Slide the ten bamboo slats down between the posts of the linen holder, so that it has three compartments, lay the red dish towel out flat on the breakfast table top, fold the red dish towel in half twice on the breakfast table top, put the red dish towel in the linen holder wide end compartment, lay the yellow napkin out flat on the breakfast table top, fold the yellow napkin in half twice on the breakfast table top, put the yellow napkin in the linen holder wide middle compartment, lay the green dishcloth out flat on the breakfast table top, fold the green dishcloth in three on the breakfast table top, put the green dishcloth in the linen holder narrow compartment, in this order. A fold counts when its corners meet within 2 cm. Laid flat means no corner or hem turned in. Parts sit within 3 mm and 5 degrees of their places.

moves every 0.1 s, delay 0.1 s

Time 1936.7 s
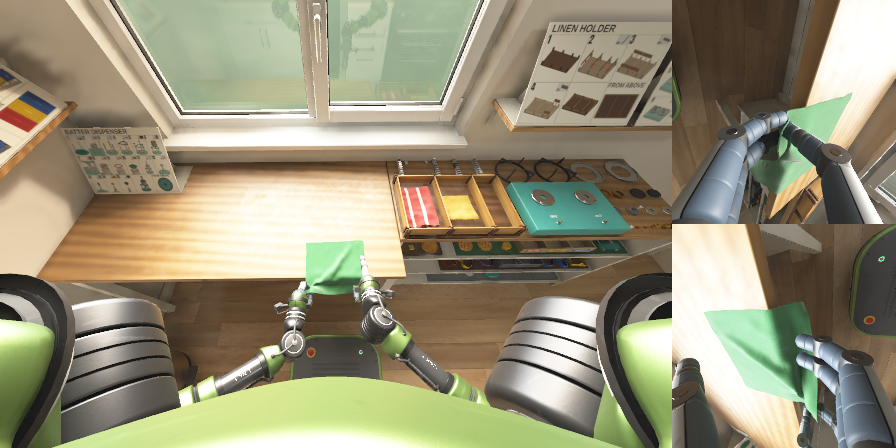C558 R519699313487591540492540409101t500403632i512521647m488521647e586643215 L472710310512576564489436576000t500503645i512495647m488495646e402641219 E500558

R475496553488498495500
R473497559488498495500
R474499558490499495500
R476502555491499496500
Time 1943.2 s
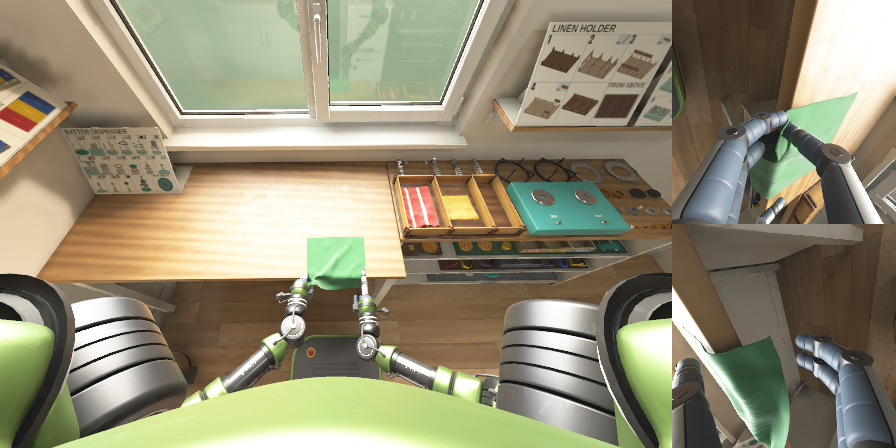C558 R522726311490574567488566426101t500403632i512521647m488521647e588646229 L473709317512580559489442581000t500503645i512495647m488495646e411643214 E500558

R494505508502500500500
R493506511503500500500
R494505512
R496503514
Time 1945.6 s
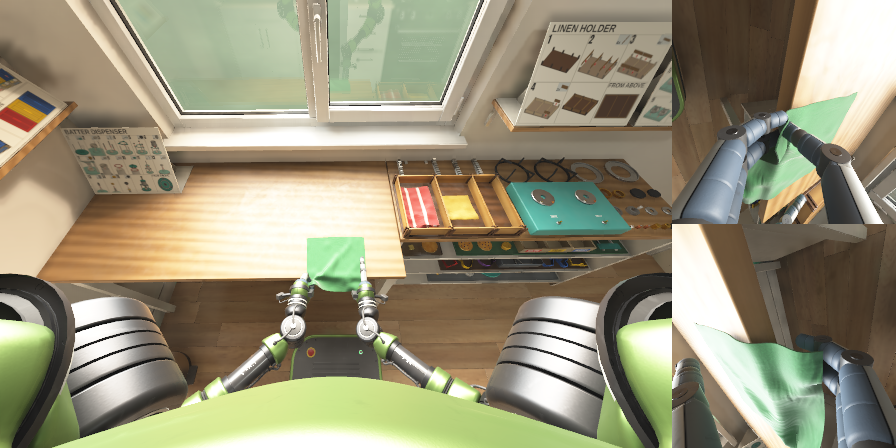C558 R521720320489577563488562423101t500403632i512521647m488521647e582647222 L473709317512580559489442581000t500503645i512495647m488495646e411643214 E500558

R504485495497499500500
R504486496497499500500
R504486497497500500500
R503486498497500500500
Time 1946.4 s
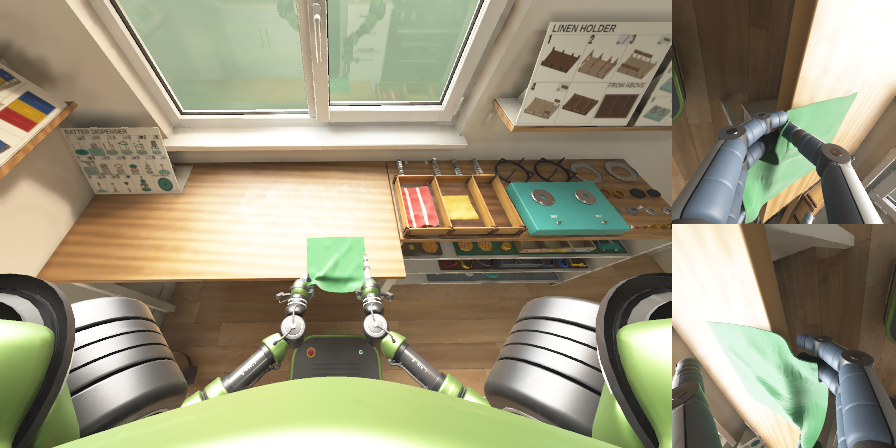C558 R523711318489580559489558419101t500403632i512521647m488521647e585644216 L473709317512580559489442581000t500503645i512495647m488495646e411643214 E500558

hold
hold
hold
hold
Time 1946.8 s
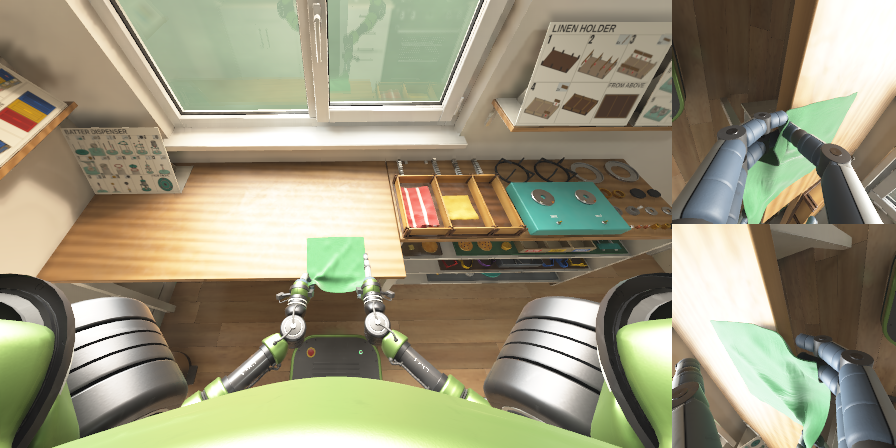C558 R524709318489581557489556418101t500403632i512521647m488521647e585644215 L473709317512580559489442581000t500503645i512495647m488495646e411643214 E500558

Rt500503502i500498500m500499500
Rt500516510
Rt500515509i500499500
Rt500520510m500499500
Rt500532511
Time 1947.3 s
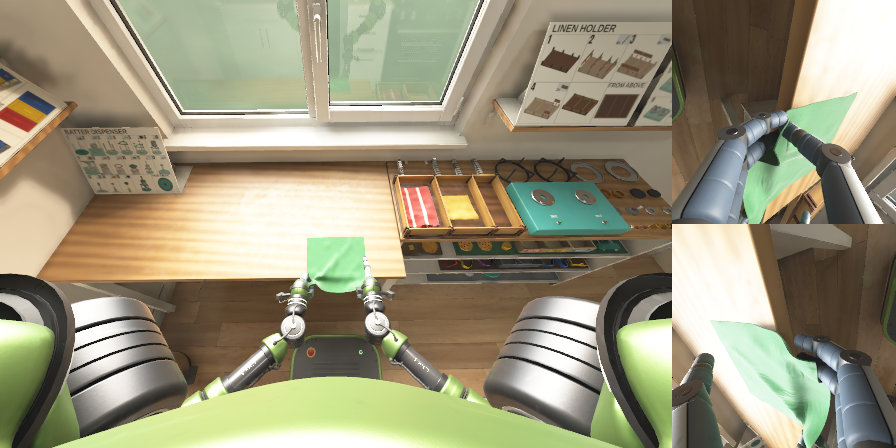C558 R523709318489581557489556418086t500417641i512520646m488520646e585644215 L473709317512580559489442581000t500503645i512495647m488495646e411643214 E500558

Rt500532509
Rt500533505
Rt500533501
Rt500533497
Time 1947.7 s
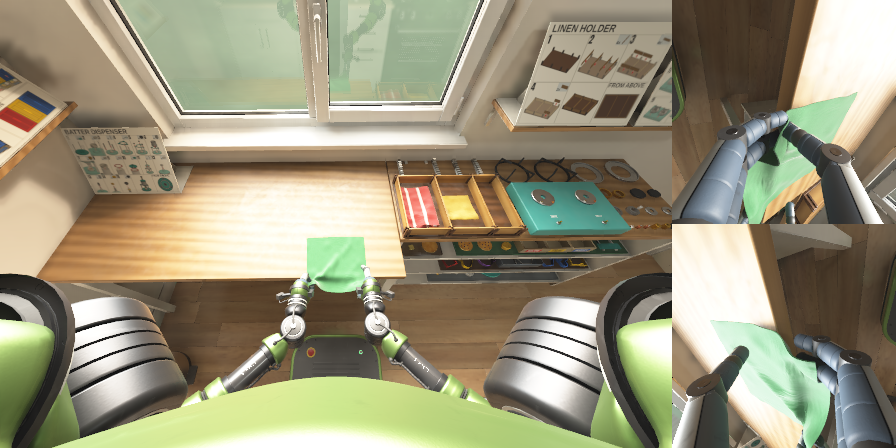C558 R523709318489581557489556418047t500455651i512520646m488520646e585644215 L473709317512580559489442581000t500503645i512495647m488495646e411643214 E500558

Rt500532494
Rt500526491
Rt500517493
hold
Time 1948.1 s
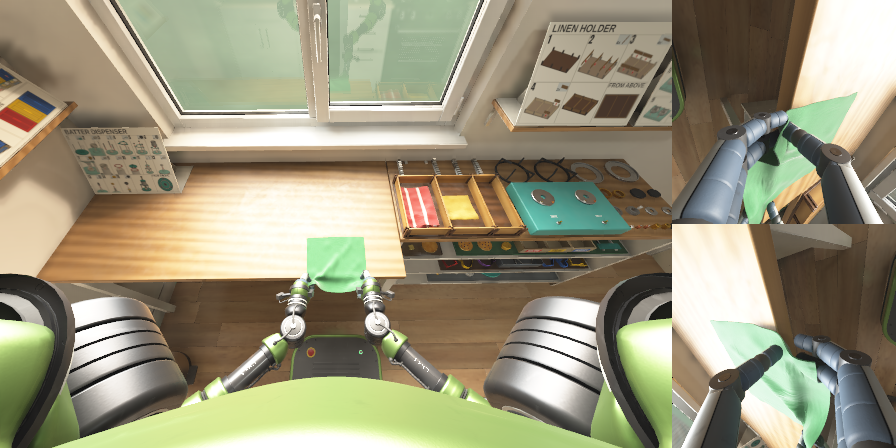C558 R523709318489581557489556418009t500493645i512520646m488520646e585644215 L473709317512580559489442581000t500503645i512495647m488495646e411643214 E500558

hold
R499501498t500499503i500495500m500495500
R498501496
R498501496t500500503i500495500m500495500
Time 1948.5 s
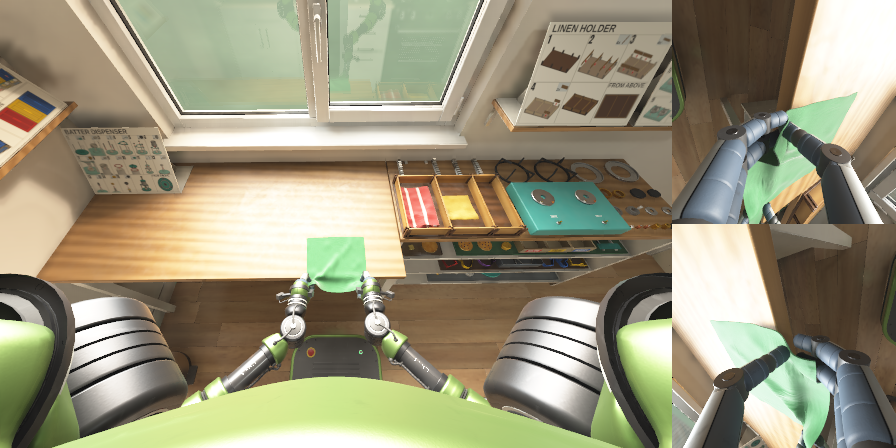C558 R523709318489581557489556418003t500497644i512518647m488518647e585644215 L473709317512580559489442581000t500503645i512495647m488495646e411643214 E500558

Rt500502501i500495500m500495500
Ri500495500m500495500
Ri500495500m500495500
Ri500495500m500495500
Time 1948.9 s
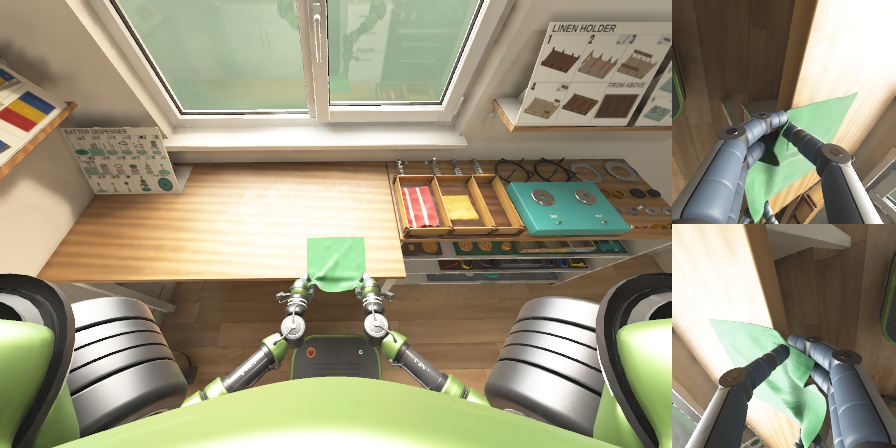C558 R523709317489581557489556418000t500498646i512512647m488512647e586644216 L473709317512580559489442581000t500503645i512495647m488495646e411643214 E500558

Ri500494500m500494500
Ri500494499m500493499
Ri500493499m500492499
Ri500493499m500492499
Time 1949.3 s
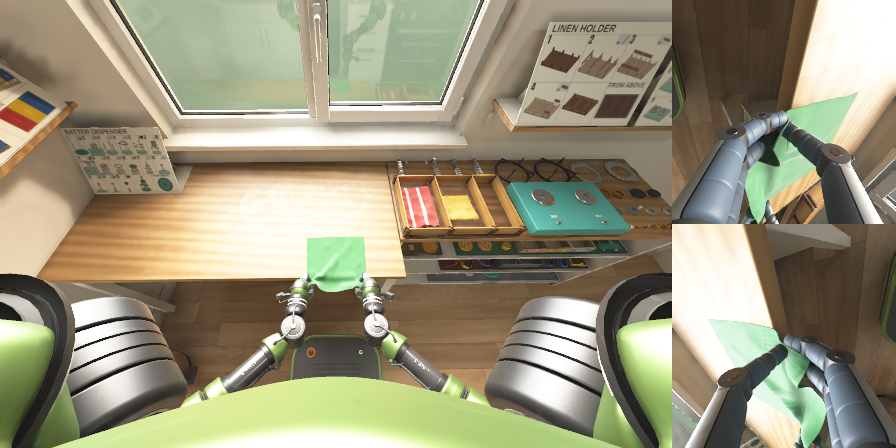C558 R523709317489581557489556418000t500496647i512508647m488509648e586643216 L473709317512580559489442581000t500503645i512495647m488495646e411643214 E500558

Ri500493499m500492498
Rt500505498i500496499m500495498
Rt500517491i500488494m500486493
Rt500527483i500480489m500478488
Rt500532478i500475485m500473485
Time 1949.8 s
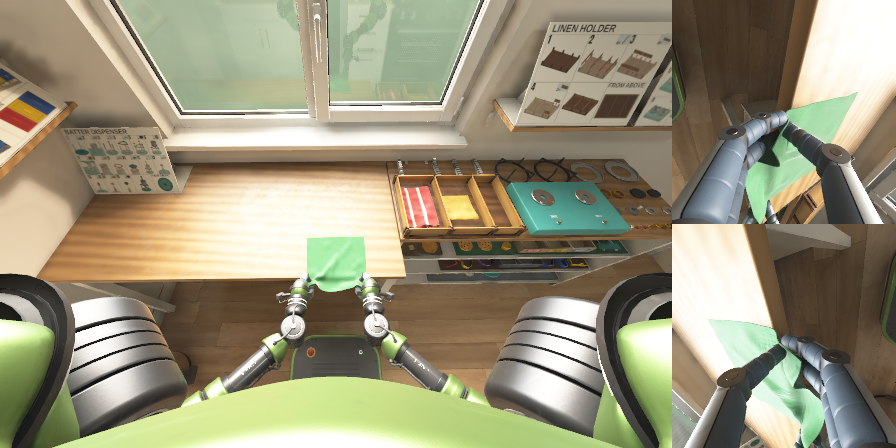C558 R523709317489581557489556418000t500495647i512506648m488507648e586643216 L473709317512580559489442581000t500503645i512495647m488495646e411643214 E500558

hold
Rm500475486
hold
R500499500 L499498501499500500500
R500496500498499500500 L499496502497501500500
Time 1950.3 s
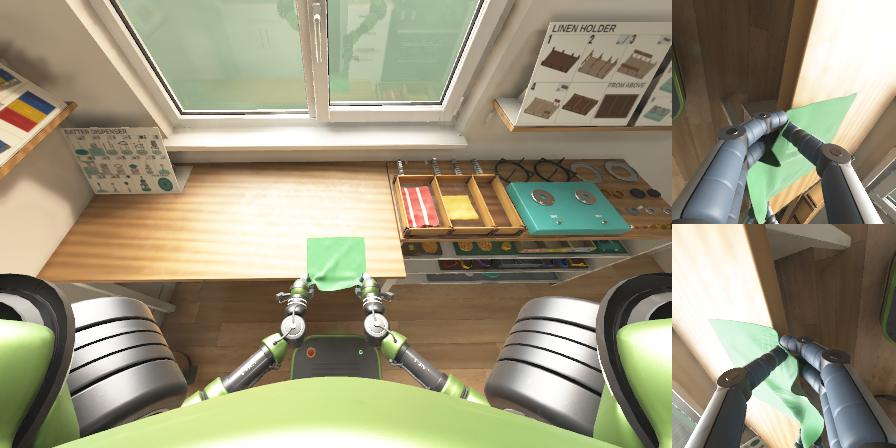C558 R523709317489581557489556418000t500497646i512505647m488505647e586643216 L473709317512580559489442581000t500503645i512495647m488495646e411643214 E500558

R501492501496499500500 L498493503495501501500
R502488504494499500500 L498490504493501501500
R503485507493499500500 L498487506492501501500
R503484509492499499500 L499485509491501501500
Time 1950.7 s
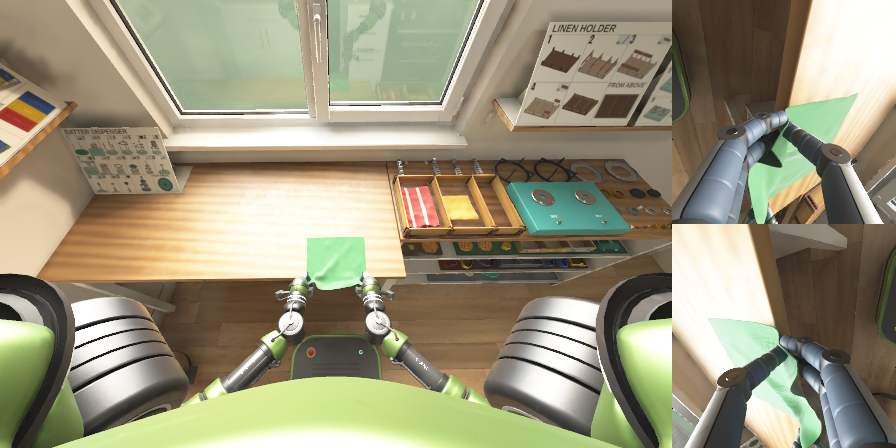C558 R523708318488583555490554416000t500497646i512505647m488505647e585643214 L472708318512582556490445583000t500503645i512495647m488495646e413643212 E500558

R503485511492499499500 L499484511491501501500
R502485512492499499500 L499484513491502501500
R502485514491499500500 L499484513491502500500
R502485516490499500500 L499484515490502500500i500525486
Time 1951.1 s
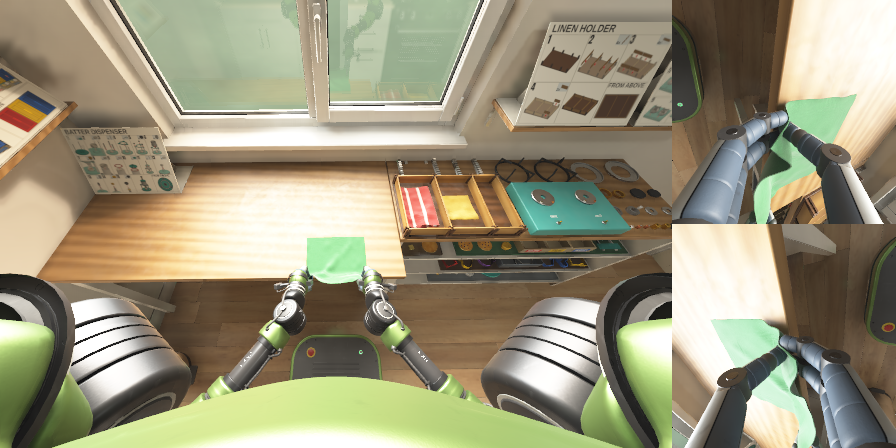C558 R524703321489588547491546412000t500497645i512504647m488505647e580644212 L472703321511588547492454588000t500503645i512495647m488495646e418644210 E500558

R502484518489499499500 L498484516489501501500
R501484520489499499500 L498484518488501501500
R501485522488499499500 L498485521488501502500
R502486523488498499500 L499485523488501502500
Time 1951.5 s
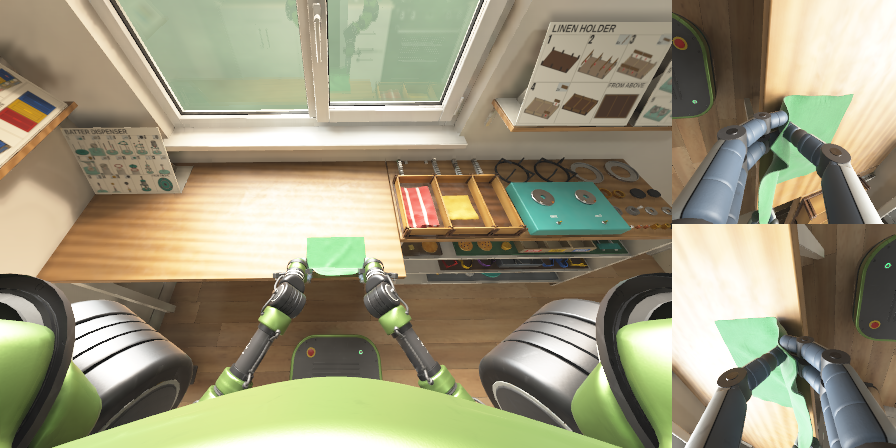C558 R525699326489592537492536407000t500497646i512504647m488505647e572647214 L471698325512592537493464593000t500503645i512495647m488495646e426647213 E500558

R502487524487498499500 L500488524488501502500
R502489524487498498500 L501489524487501501500
R502491524487499498500 L501491524487501501500
R502493525487499498500 L500493525487501501500
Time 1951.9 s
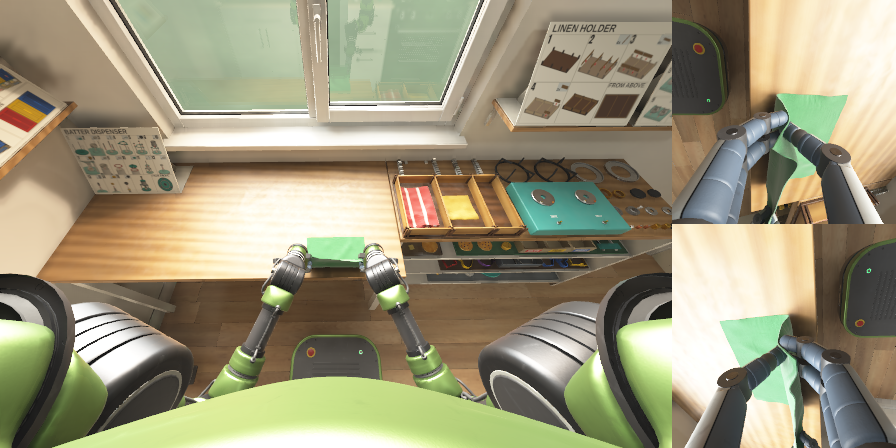C558 R525695333489597524494523403000t500497646i512504647m488505647e563651223 L471695332510597524494476597000t500503645i512495647m488495646e434651222 E500558

R501495525488499499500 L499495525487501502500
R501496526488499499500 L499497526488501502500
R500497526488499499500 L499497526488501502500
R501497526487499499500 L499498527488501501500
